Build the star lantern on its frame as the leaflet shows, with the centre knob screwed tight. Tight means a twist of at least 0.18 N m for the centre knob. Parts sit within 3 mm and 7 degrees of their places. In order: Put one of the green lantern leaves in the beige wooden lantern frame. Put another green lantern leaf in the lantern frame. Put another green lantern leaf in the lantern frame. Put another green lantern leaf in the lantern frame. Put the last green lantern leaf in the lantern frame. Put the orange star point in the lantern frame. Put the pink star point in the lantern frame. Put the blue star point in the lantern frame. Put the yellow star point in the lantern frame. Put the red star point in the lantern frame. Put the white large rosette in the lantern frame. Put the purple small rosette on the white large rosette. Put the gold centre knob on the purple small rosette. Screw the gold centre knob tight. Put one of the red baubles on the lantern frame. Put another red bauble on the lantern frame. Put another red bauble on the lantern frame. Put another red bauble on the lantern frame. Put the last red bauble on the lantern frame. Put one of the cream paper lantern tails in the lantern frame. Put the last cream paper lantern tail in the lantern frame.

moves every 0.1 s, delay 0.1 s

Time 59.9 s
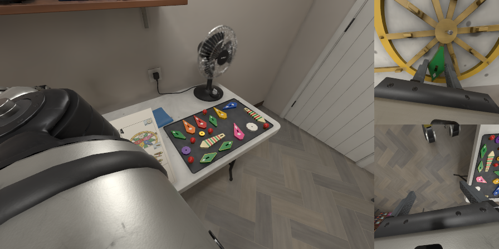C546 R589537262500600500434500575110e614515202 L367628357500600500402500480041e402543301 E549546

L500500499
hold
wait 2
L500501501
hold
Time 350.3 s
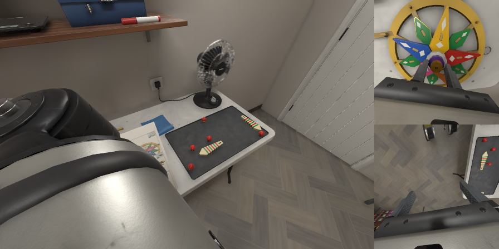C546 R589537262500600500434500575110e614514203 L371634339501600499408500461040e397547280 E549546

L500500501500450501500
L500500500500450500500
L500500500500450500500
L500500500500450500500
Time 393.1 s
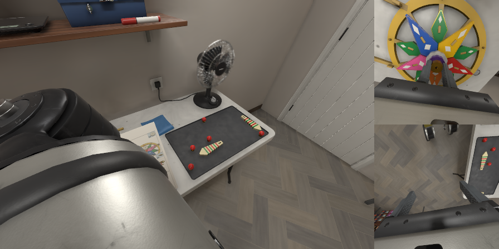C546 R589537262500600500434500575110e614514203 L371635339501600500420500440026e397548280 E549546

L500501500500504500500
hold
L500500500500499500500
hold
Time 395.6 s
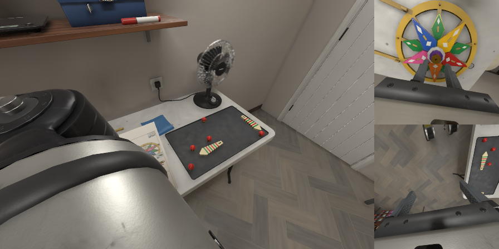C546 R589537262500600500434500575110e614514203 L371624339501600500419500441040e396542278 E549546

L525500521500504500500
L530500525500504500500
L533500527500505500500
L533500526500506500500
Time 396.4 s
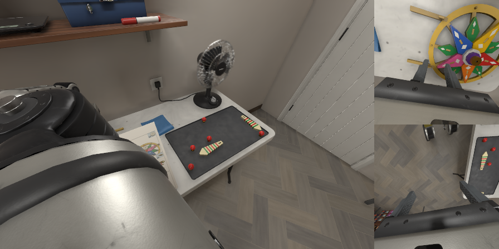C546 R589537262500600500434500575110e614514203 L398624359500600500411500453040e399540294 E549546

L539500520500506500500e508502520
L539498517500506500500e508502518
L541498513500506499500
L543501509500506500500
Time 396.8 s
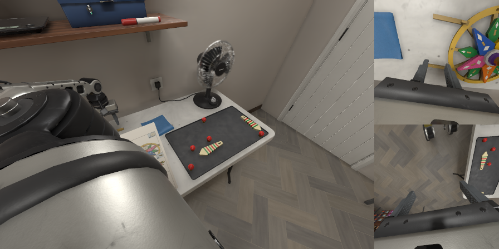C546 R589538262500600500434500575110e614515202 L417624368500600499407500463040e403541303 E549546

L545501506501506500500
L545501505500506500500
L544501505500505500500e512499521
L543501506500505499500
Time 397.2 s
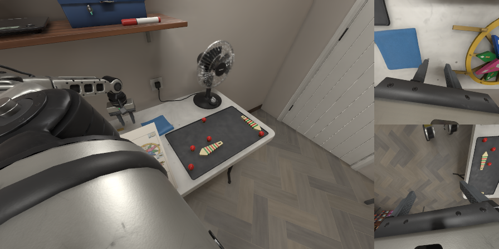C546 R589537262500600500434500575110e614515203 L435625370500600500405500470040e407540312 E549546

L542501506500506499500
L543500505500506500500e520489527
L543500504500505500500e522488526
L542500503500505500500
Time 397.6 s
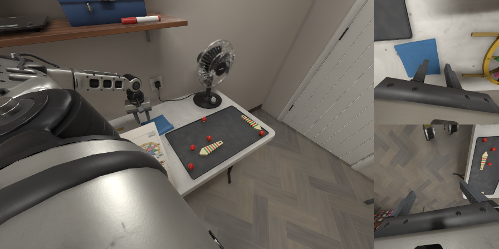C546 R589537262500600500434500575110e614515203 L456625372500600500402500479040e416536323 E549546

L541500501500506500500
L542501498500506499500
L544501494500507499500
L544501490500507500500
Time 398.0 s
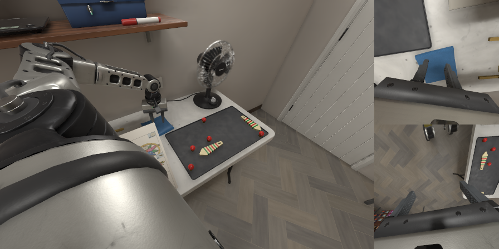C546 R589538262500600500434500575110e614515202 L474626372500600500401500488040e426534332 E549546

L542502485500507500500
L539503480500507500500
L535504477500506500500
L533505475500506500500
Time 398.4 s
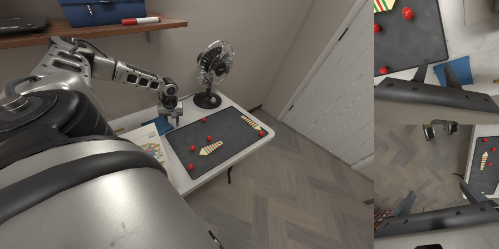C546 R589537262500600500434500575110e614515202 L492627363500600500400500498040e436534338 E549546

L532507474500505500500e518507508
L532509474500504499500
L531513474
L529515476
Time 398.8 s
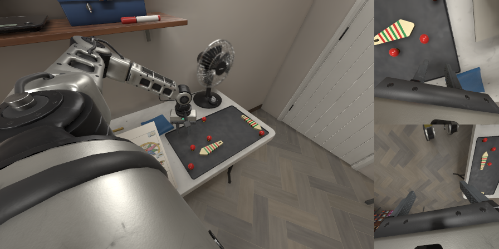C546 R589536262500600500434500575110e613514203 L504629353500600500400500504040e446535342 E549546

L522515480
L514513486
L506507493
L501502498
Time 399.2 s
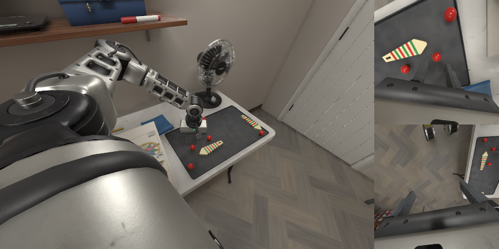C546 R589536262500600500434500575110e613514203 L512635346500600500400500504040e454538344 E549546

L500500500
L500500500
hold
L499502499
L498503499
L499505499
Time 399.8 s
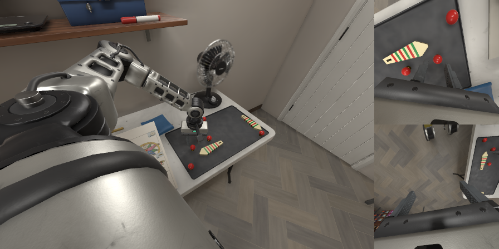C546 R589536262500600500434500575110e614514203 L512636345500600500400500504040e453538344 E549546

L499505500
L500505500
L500506500
L499506500
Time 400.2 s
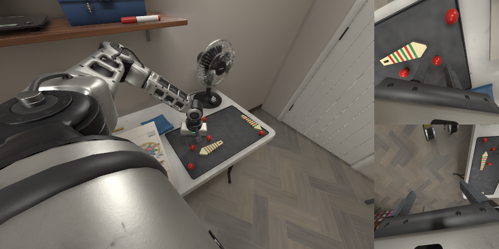C546 R589536262500600500434500575110e614514203 L512638345500600500400500504040e454539344 E549546

L499506500
L500506500
L500506500
L500506500
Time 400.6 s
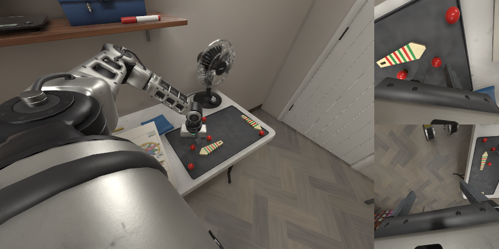C546 R589536262500600500434500575110e613514203 L512641345500600500400500504040e455540344 E549546

L500506500
L500505500
L500505500
L500504500
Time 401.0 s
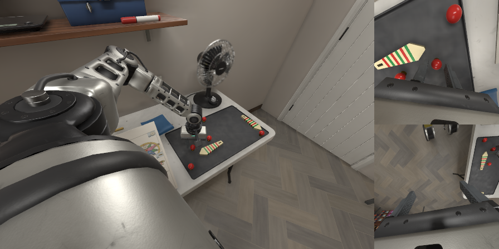C546 R589536262500600500434500575110e614514203 L512643345500600500400500504040e456542344 E549546

L500504500
L500503499
L500502499
hold
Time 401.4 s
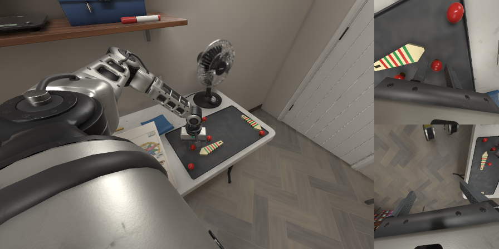C546 R589536262500600500434500575110e614514203 L512645345500600500400500504040e457542344 E549546

hold
hold
L500500500500500500460
hold
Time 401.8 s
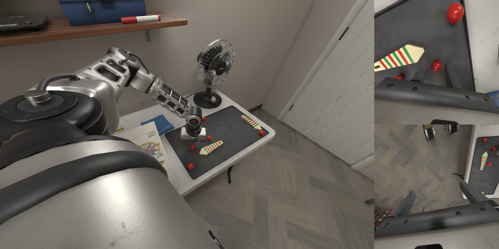C546 R589536262500600500434500575110e614514203 L512645345500600500400500504025e457542344 E549546

hold
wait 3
L500490501
L500480502
L498470503500501500500
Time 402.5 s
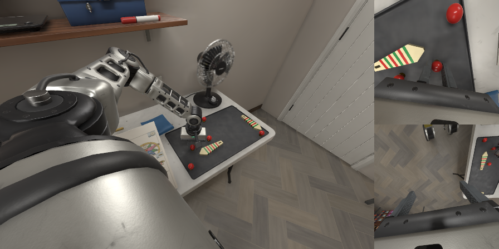C546 R589536262500600500434500575110e614514203 L512640345500600500400500504025e455541344 E549546

L494465507500502500500e482484497
L483474517500505500500
L473487527500509501500
L468494532500511501500
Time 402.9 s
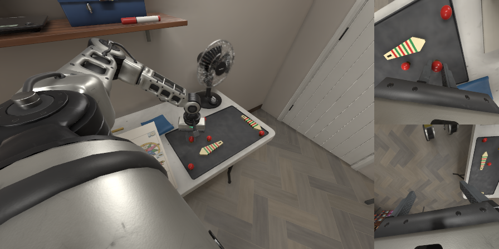C546 R589537262500600500434500575110e614514203 L505630352500600500401500512025e445536342 E549546

L467495532500511500500
L466497530500512500500
L465499526500513500500
L462500519500513500500
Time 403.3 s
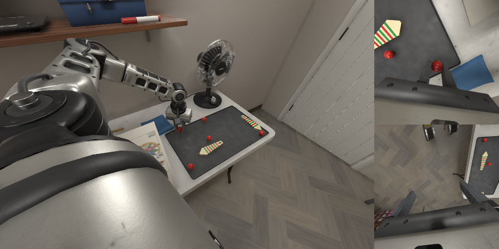C546 R589537262500600500434500575110e614514203 L490628365500600500405500530025e435535338 E549546

L459498512500513500500
L456497506501513501500
L455497502501512501500
L454498500500512500500
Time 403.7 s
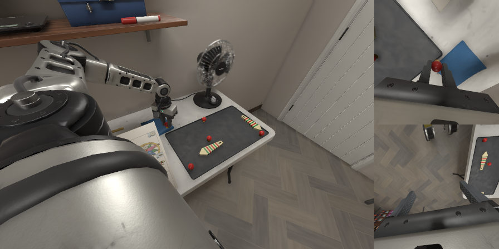C546 R589537262500600500434500575110e614514203 L471627369500600500412500548025e423535330 E549546

L453499499500512500500
L454500499500511500500
L455501499500511501500e481500478
L455501498500512501500e482501479
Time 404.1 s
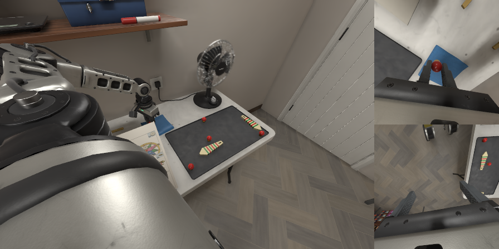C546 R589537262500600500434500575110e614514203 L451627368500600500422500562025e413534320 E549546

L455501497500512500500e484500479
L455500496500512500500e485499479
L456499496500512500500e487500480
L456500494500513501500e488500480
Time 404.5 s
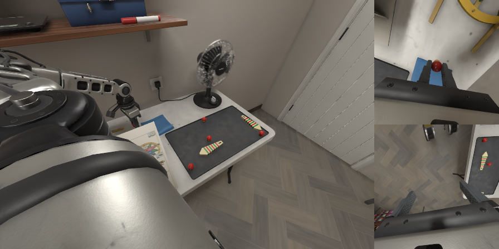C546 R589537262500600500434500575110e614514203 L431627367500600500434500575025e406534311 E549546

L456501491500514501500
L457503488500513500500
L458506486500512500500
L462512481500508500500
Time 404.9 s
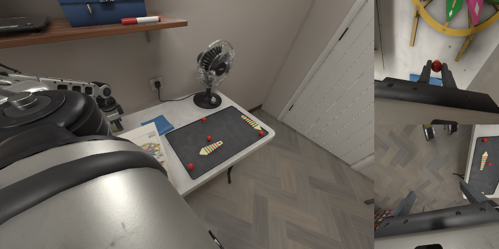C546 R589537262500600500434500575110e614515203 L412629362500600500450500587025e402534303 E549546

L469518479500504500500
L481519483500502501500e496508489
L492517489e499508496
L497510494
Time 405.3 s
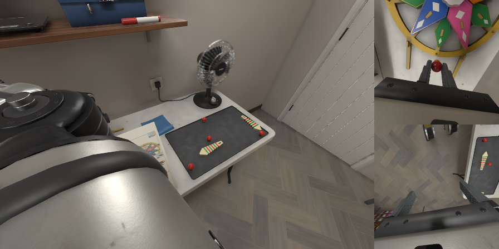C546 R589537262500600500434500575110e614514203 L403637355500600500454500589025e400537298 E549546

hold
hold
hold
L500504501
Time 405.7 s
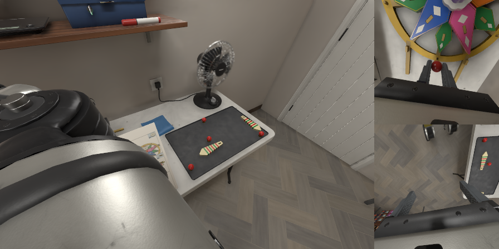C546 R589538262500600500434500575110e614515202 L403638354499600500454500589025e400537298 E549546

L499508501
L498510501
L498509500
hold
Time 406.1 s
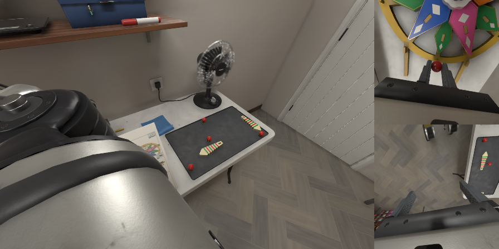C546 R589538262500600500434500575110e614515202 L402642354499600500454500589025e401539300 E549546

hold
hold
hold
L500501500500500499500
L500502499
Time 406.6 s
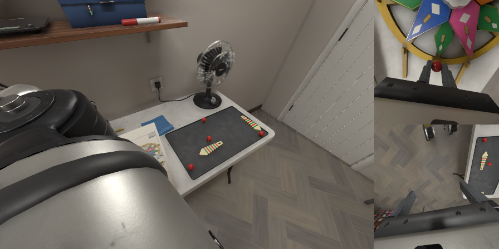C546 R589538262500600500434500575110e614515202 L402642354499600500454500589025e401540300 E549546

L499502499
L499502499
L500503500
hold
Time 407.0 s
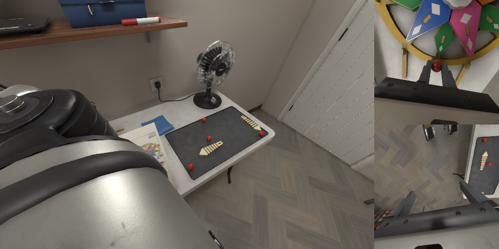C546 R589538262500600500434500575110e614515202 L402643354500600500454500589025e401540300 E549546

L500502500
L499502500
L499502500
L500503500
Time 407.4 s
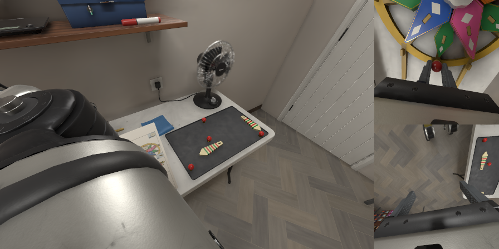C546 R589538262500600500434500575110e614515202 L402644354500600500454500589025e401541300 E549546

L500503500
L500504500
L499504500
L500500500
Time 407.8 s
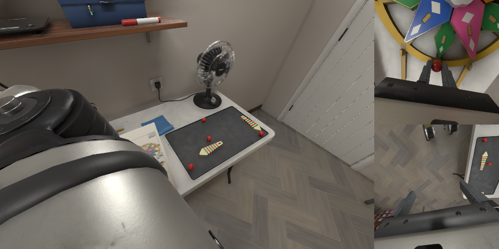C546 R589538262500600500434500575110e614515203 L402645354500600500454500589025e401541301 E549546

hold
hold
hold
hold
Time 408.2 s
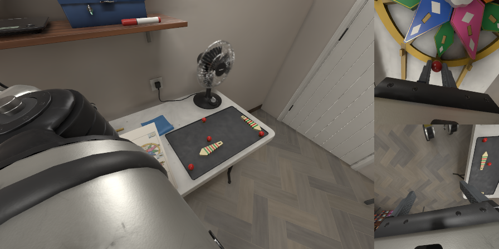C546 R589538262500600500434500575110e614515202 L402645354500600500454500589025e402541301 E549546

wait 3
L500499500
L500499499
L500500500
hold
hold
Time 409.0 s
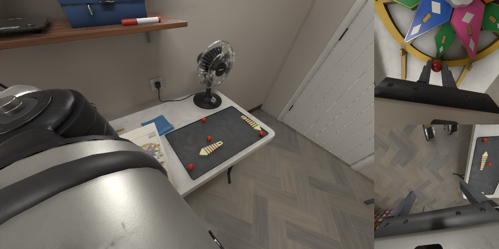C546 R589538262500600500434500575110e614515202 L402645354500600500454500589025e401541301 E549546

hold
hold
L500500500
L500500500500500500515
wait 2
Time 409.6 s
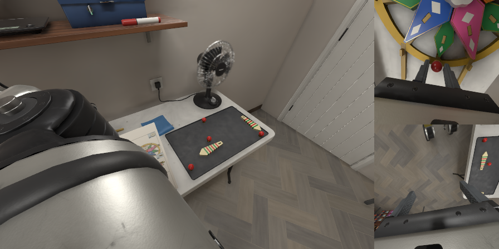C546 R589538262500600500434500575110e614515202 L402645354500600500454500589040e402541301 E549546

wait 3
L500499500
L499494500
L499489500
L499484500
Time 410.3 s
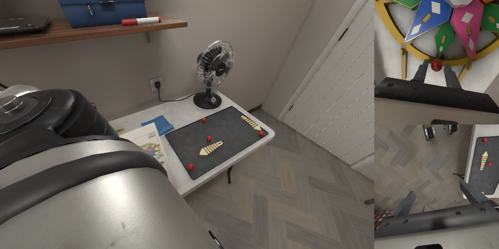C546 R589538262500600500434500575110e614515202 L402642354500600500454500589040e401540300 E549546

L499481500
L499483500
L500488501
L500494501
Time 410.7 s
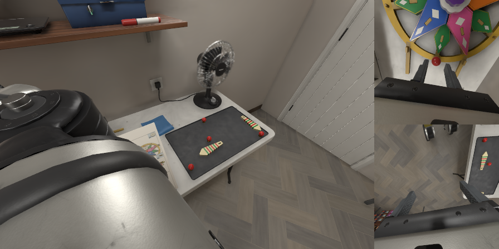C546 R589538262500600500434500575110e614515202 L401635354500600500454500589040e400536297 E549546

hold
hold
L508498505500498500500
L517495511500494500500
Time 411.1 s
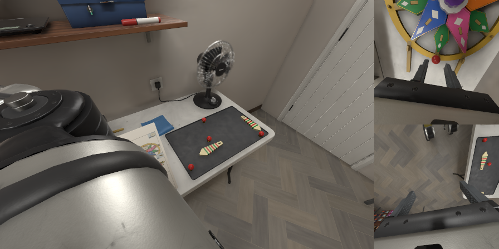C546 R589538262500600500434500575110e614515202 L402634354500600500453500588040e400536298 E549546

L527492517500491500500
L534491520500488500500
L539491521500487500500
L539492519500486500500e510501520
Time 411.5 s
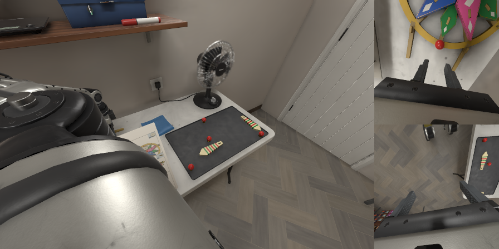C546 R589538262500600500434500575110e614515202 L417630363500600500439500579040e403534306 E549546

L540493514500486500500e509502516
L541494509500486500500
L543496503500486500500
L545498500500486500500
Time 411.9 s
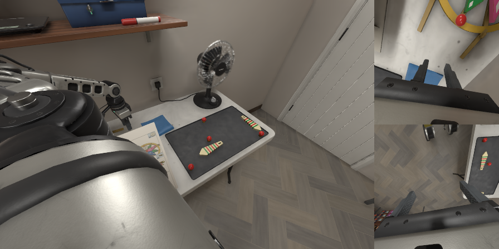C546 R589537262500600500434500575110e614515203 L435628367500600500423500564040e408534313 E549546

L545499498500486500500
L545499497500487500500
L545499497500487500500
L546500498500487500500
